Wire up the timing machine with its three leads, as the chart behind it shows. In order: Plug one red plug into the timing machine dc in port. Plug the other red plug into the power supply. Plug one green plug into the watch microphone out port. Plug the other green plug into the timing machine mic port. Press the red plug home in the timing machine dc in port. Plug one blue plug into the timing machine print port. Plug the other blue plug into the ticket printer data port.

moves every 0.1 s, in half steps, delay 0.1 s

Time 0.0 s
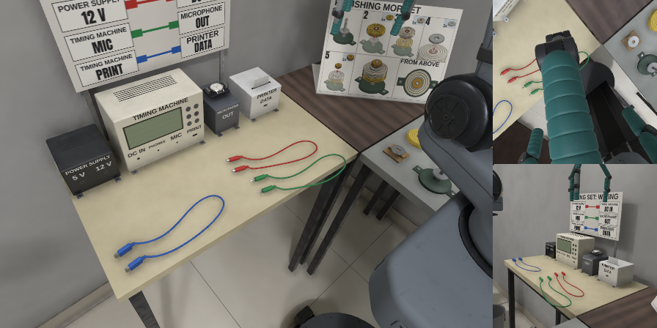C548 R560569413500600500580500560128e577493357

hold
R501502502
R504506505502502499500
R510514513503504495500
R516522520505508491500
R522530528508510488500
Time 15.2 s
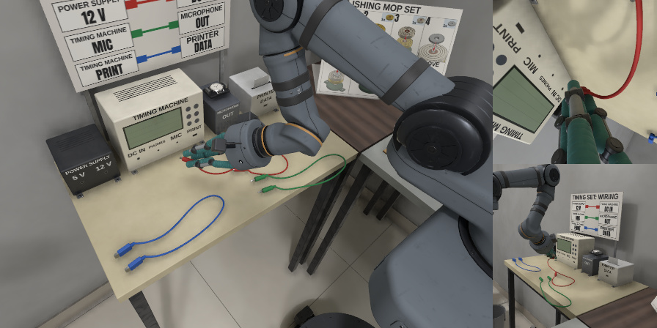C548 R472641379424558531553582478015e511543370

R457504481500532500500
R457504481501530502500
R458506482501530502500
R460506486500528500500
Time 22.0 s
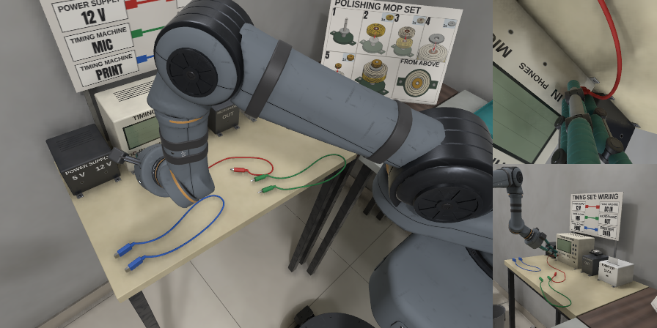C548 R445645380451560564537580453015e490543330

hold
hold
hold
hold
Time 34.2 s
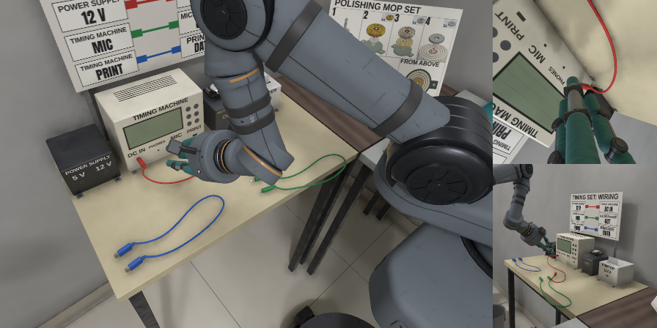C548 R468635377437559550547581464024e501535349

R517498499500494500500e539502536
R517498499500494500500e540500527
R518498503500494500500e537502524
R518500506498494501500
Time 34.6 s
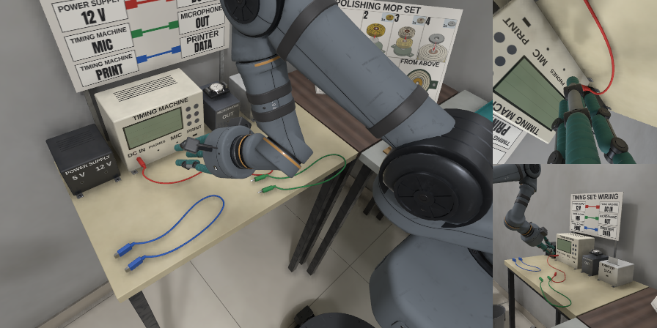C548 R472634377434559547548581466024e509535355

R517500505498494501500e536500525
R521500504500492500500e546498525
R535496505500486500500e572496542
R552498510500478500500e604500566
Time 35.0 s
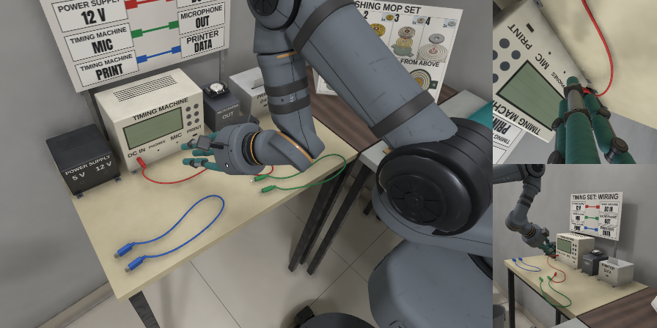C548 R476634378431559543550581469024e519534362

R562502514500476500500e618506577
R564504513500474503500e618508577
R563506511498474501500e616508569
R560510511498474501500e612504554
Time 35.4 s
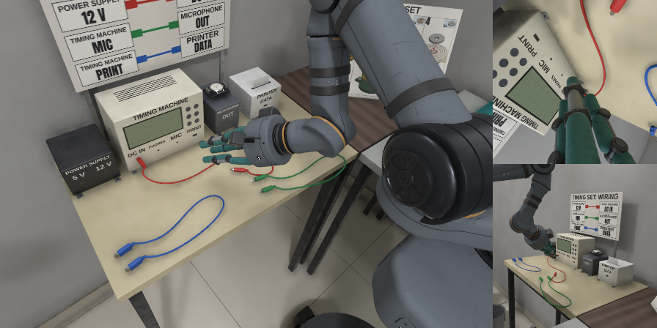C548 R489635380424558531554582478024e543536378

R558508512500474500500
R557510511500476500500e591506537
R553514512497478500500
R547518511499480498500e563508524
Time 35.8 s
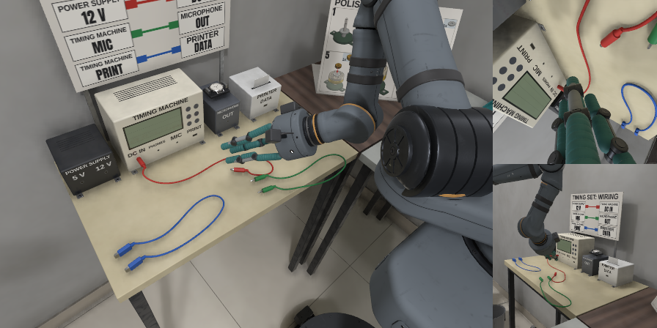C548 R501636383420557517556582488024e562537386

R540520509499480498500
R536522507500482500500
R527522509500486500500
R521526507500490500500
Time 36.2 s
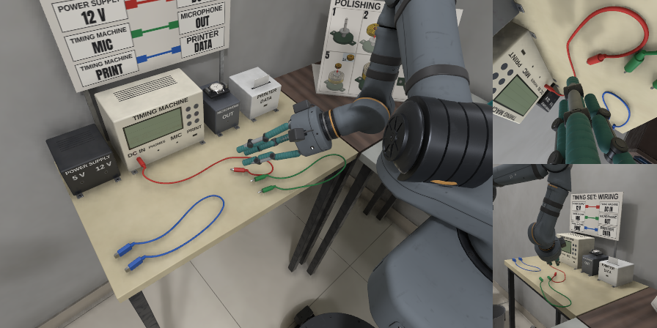C548 R509641385418557506557582496024e572541392

R508524504500494500500
R501522502
R498512501
R498504501
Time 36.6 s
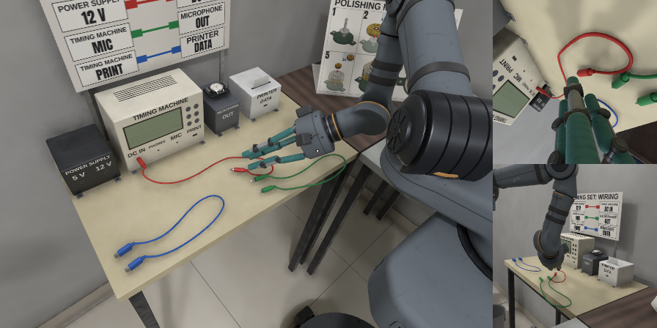C548 R511645386418557503557582498024e573545394

hold
hold
R497502500
R494506499499498498500
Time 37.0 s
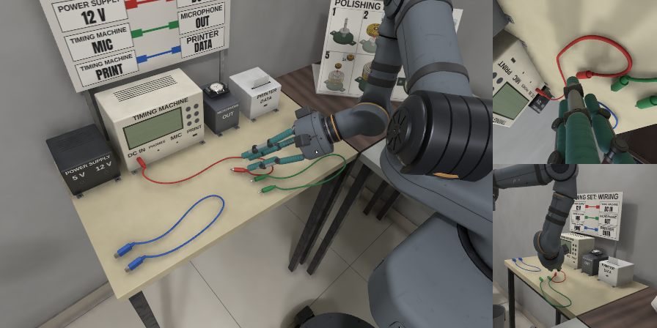C548 R511646386418557503557582498024e573545394

R490510500
R488512502
R487514500
R490514500
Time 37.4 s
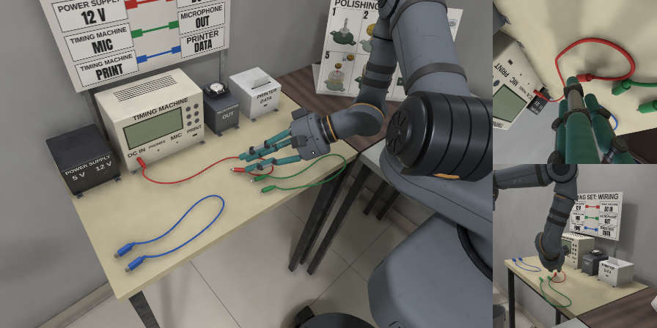C548 R509648386418558502558582498024e570548395

R493514501
R493516501500498500500
R494514499
R497510500500500500494
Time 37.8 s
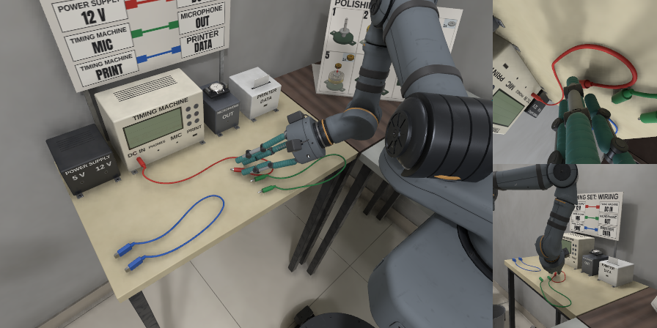C548 R507651386418558501558582499024e568551395

R499506498
R500504500
R501504502
R501504502
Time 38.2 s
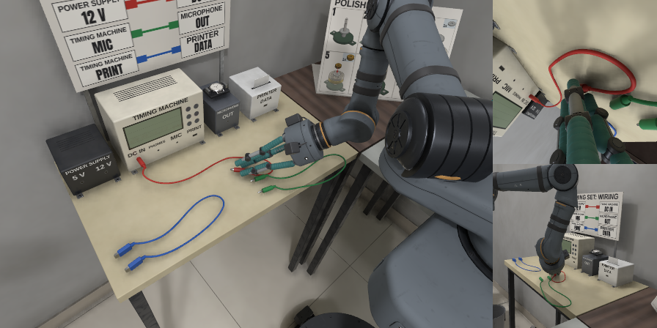C548 R507652386418558501558582499018e568552395

hold
hold
R500500500500500500482
hold
hold
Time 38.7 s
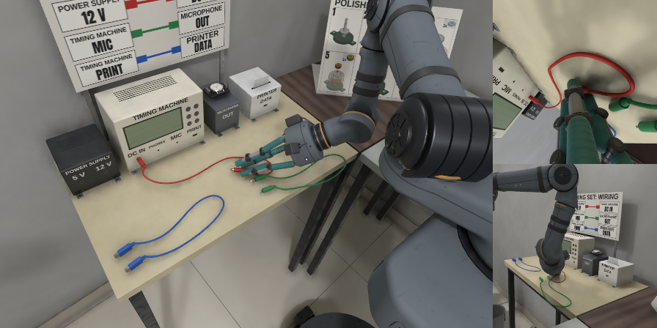C548 R507653386418558501558582499017e568552396

hold
hold
hold
hold
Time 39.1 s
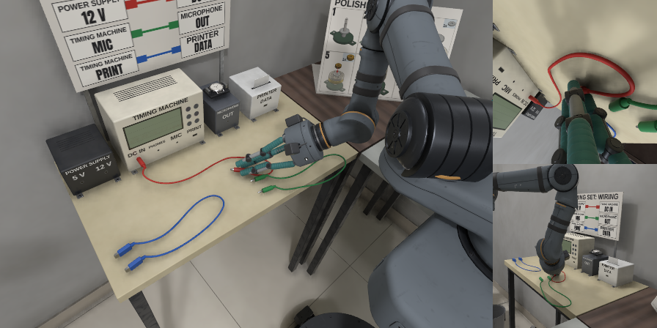C548 R507653386418558501558582499014e568552396

hold
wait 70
R499492498
R496484498
R492478496500502500500
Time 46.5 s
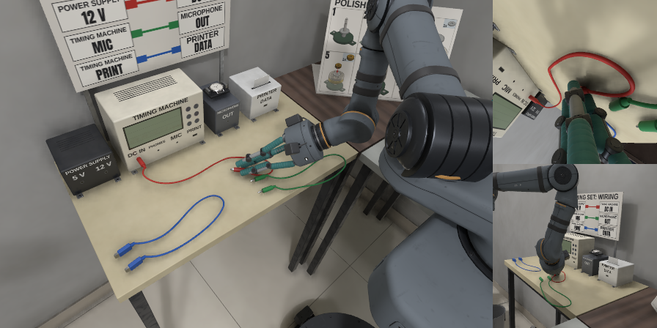C548 R507652386418558501558582499014e567550395

R488478492500504500500
R481478489500508500500
R474478487500510500500
R469480487500514500500
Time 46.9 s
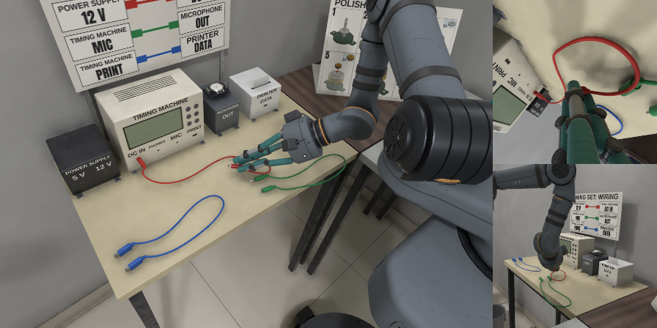C548 R503647384419558505558582496014e563546392

R465482485500514500500
R461484483501516502500
R459484481501516502500
R459486481500518500500
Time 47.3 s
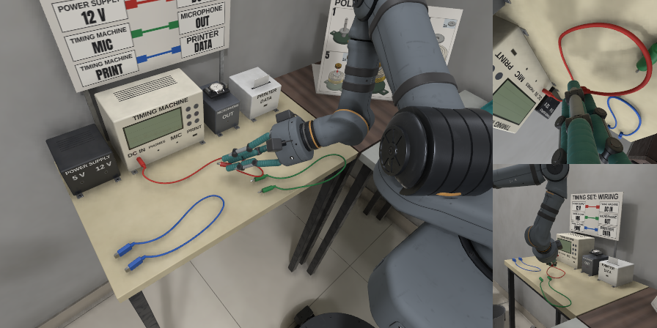C548 R496643380420558514557582490014e553543384

R455488479500518500500
R451490477501518502500e432492434
R448492477501518502500
R448494477500520500500e424490417
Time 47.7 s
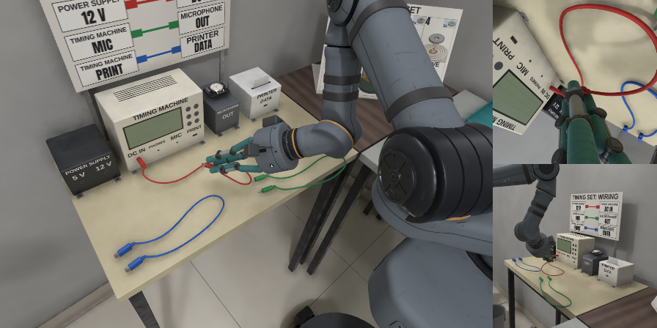C548 R486640376422557524555582483014e538541371

R447494478500520500500
R444494478502522499500
R441498478502522499500
R442500475502522499500
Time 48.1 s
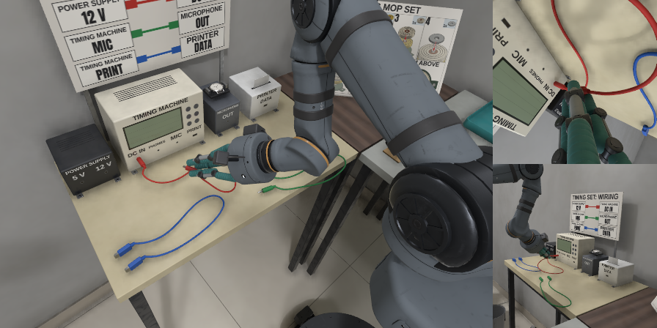C548 R474640371426558535552582475014e522539352

R442500475500522500500
R443502477500520500500
R443504479502520499500
R444506481502520499500
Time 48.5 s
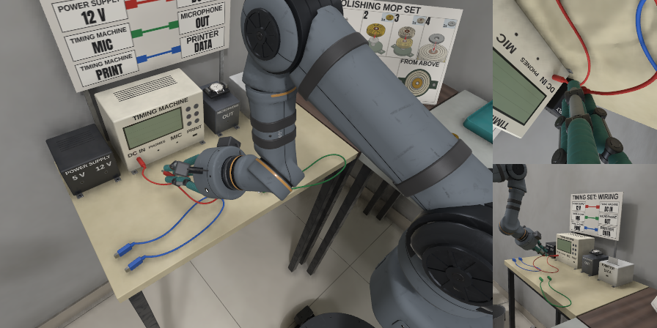C548 R462640366432558546547582467014e508538332

R444504481500520500500
R446504484500520500500
R449504487500518500500
R450506489500516500500
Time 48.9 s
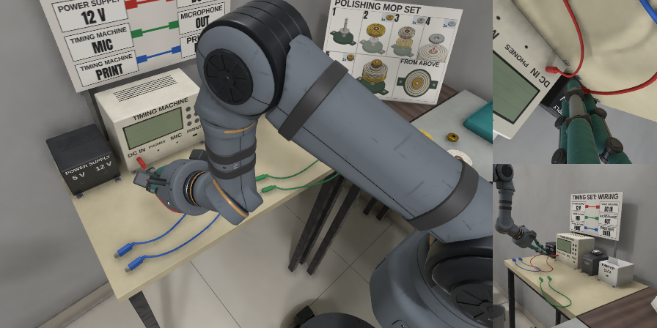C548 R451641362440558555542582461014e499540317

R453508492500516500500
R454510493502514499500
R458508495500514500500
R463508502500512500500
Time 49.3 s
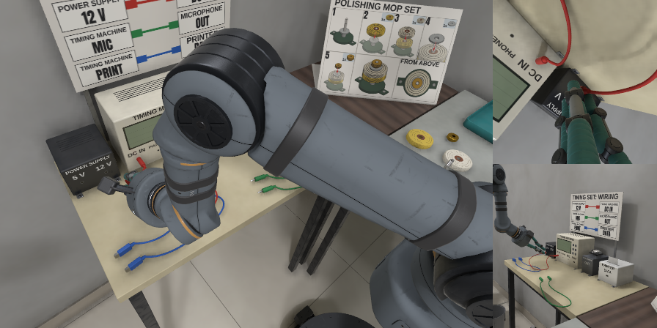C548 R441643360447557562538582457014e494544308

R468508505500510500500
R472510507500508500500
R475508510
R482508512
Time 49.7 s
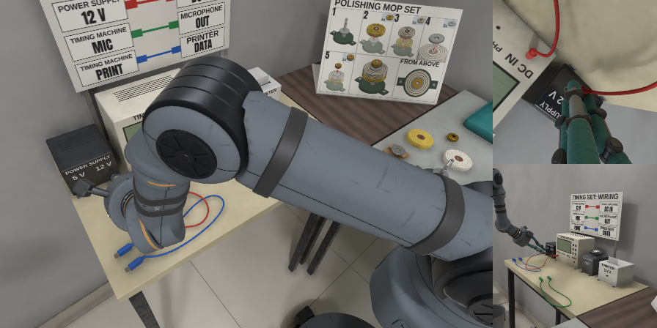C548 R434645361452558566534582454014e491548306

R484504512
R492502509
hold
hold
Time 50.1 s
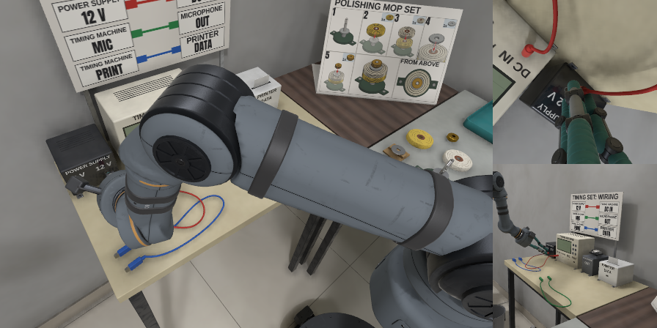C548 R431646363451558566534582454014e491549308

hold
R500500500
hold
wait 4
R497500502500502500500
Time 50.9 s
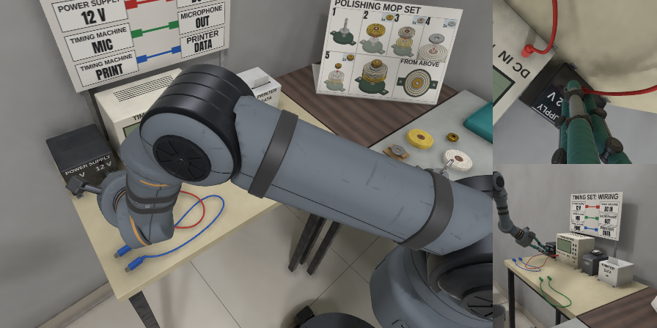C548 R431646363451557566534582454014e491549308

R494500505
R491500507497502500500
R492500509
R495500509500500500500
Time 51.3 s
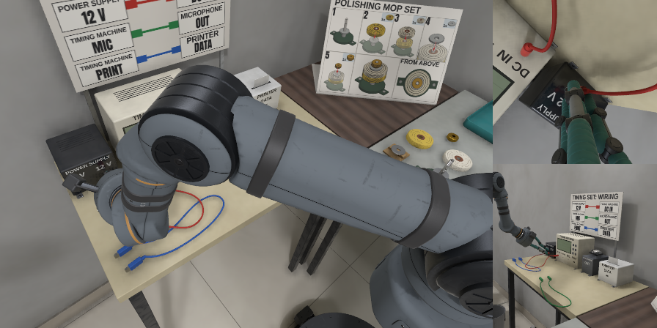C548 R430646365453558566534581452014e490550308

R495500507
R494500505
R494498505
R495500507
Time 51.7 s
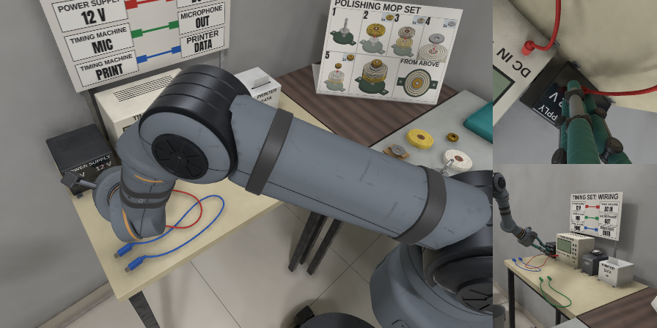C548 R429646366452558566534581453014e490550309

R498500507
R497500505
hold
R497498505
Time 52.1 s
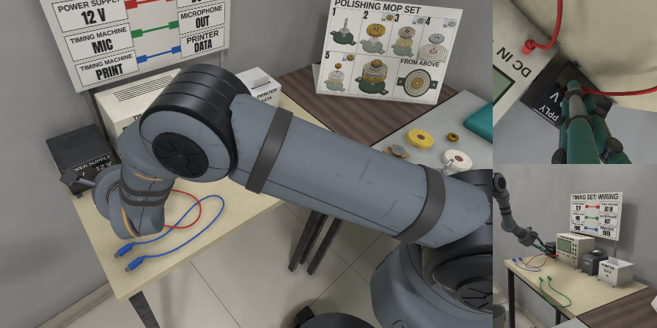C548 R428646367452558566534581453014e490550310

hold
hold
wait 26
R499500506
hold
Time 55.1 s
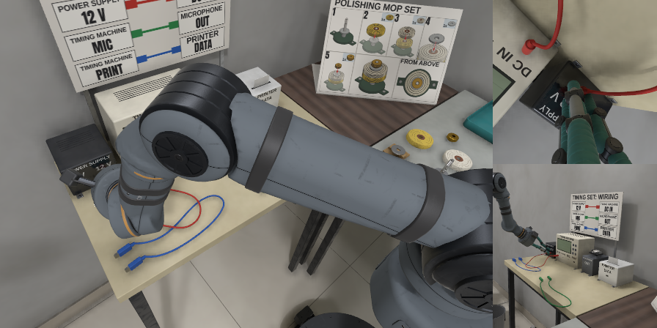C548 R428646367452558566534581453014e490550310

R501498507
hold
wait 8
R501498504
R502500503
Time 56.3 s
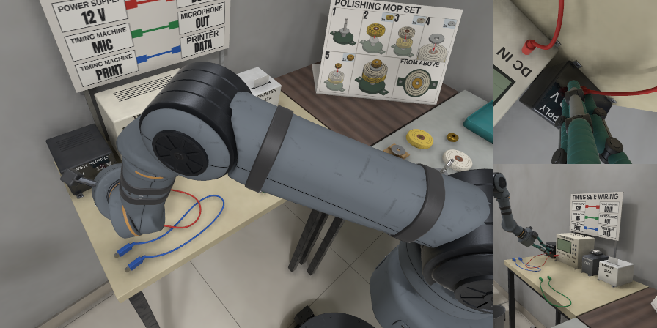C548 R428646367452558566534581453014e490550310

hold
hold
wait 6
R502500503499498498500
R501500504499496498500
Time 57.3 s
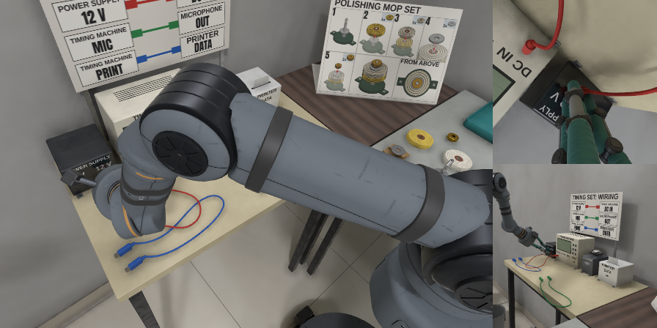C548 R429646367452558566534581453014e490550310

hold
R498502507500500500500
hold
R496502508
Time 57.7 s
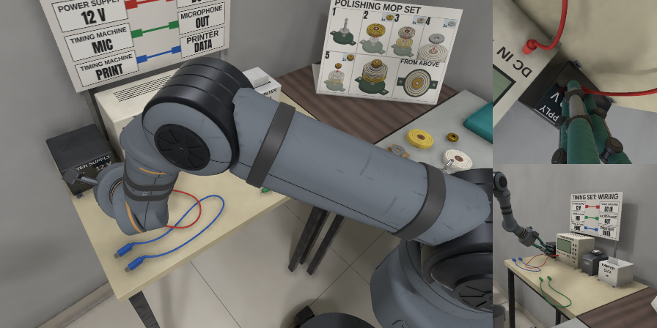C548 R429646367451559564536581453014e490549311

R495502509
R495502509
R495502509
R494502512
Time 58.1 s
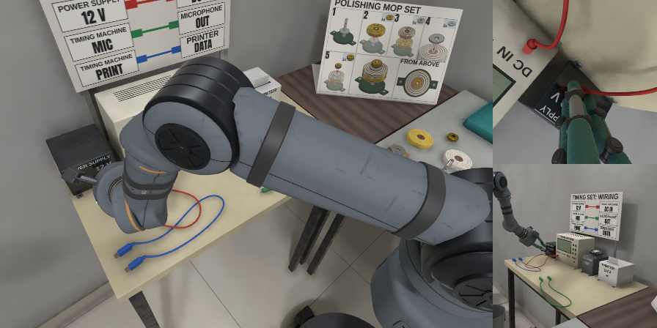C548 R428646367451559564536581453014e490550311

R493502513
R491500515
R491500515
R490500516
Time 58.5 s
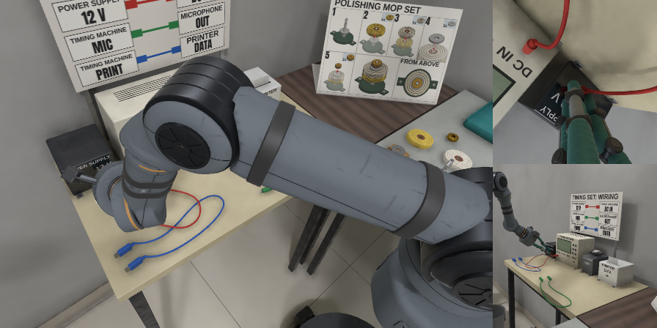C548 R428646368451560564536580452014e490550312

hold
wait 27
R494500512
R493500513
hold
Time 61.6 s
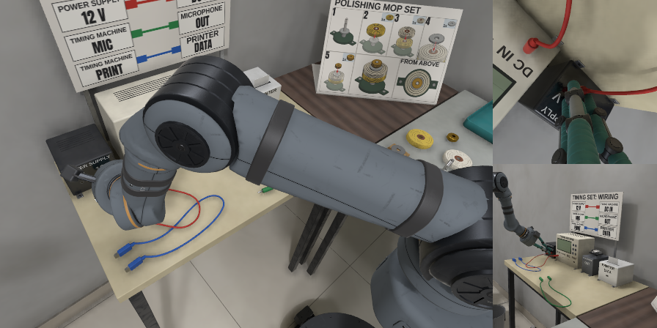C548 R428646368451560564536580452014e490550312

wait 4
R492500516
hold
hold
R493500511
R495500507
R498500504
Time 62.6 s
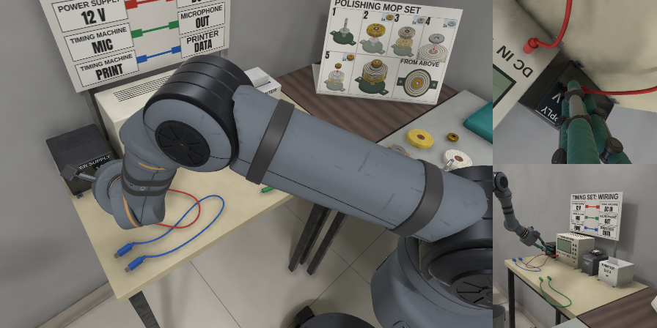C548 R428646368451560564536580452014e490550312

R498500501
R500500500
R502498499
hold
